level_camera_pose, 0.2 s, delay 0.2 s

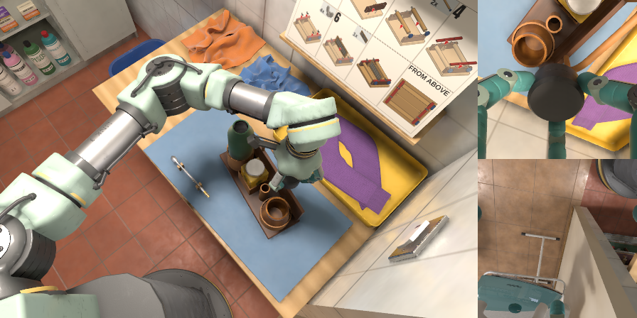R 210 608 -404, 0 100 0, -36 0 93, 142, tips 0 -82 147, 71 41 147, -71 41 147. L 114 659 251, 1 100 0, -22 0 98, 44, tips 0 29 145, 27 -16 146, -26 -15 146. Base. Camera 891, 0 92 40, 100 0 0
R553652149500600500464500593142t500500500i500500500m500500500 L529665313501600500478500598044t500500500i500500500m500500500 B500500500

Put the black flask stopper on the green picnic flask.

L513654333500600500413500550030t500470485i462522475m537522475
